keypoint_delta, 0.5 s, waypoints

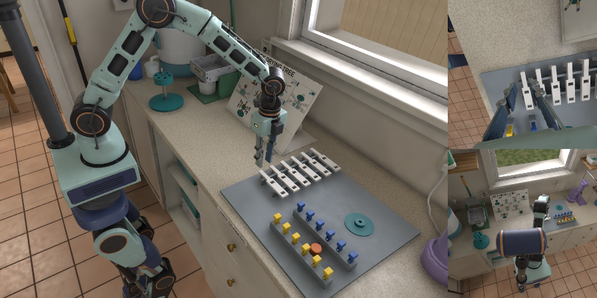R 131 680 786, -1 100 0, 82 1 57, 30. Base. Camera 793, 0 63 78, 100 0 0

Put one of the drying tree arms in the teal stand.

R502512506501500503504500498
